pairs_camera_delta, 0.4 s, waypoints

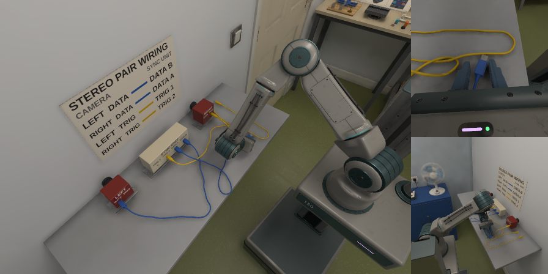R 179 -1 1004, 47 -16 87, 83 43 -36, 32. Base. Camera 821, -4 -61 -80

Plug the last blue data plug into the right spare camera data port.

position x=+0 y=+0 z=+0 grip=-32 | base forward=+0 left=+0 turn_left=+0.0
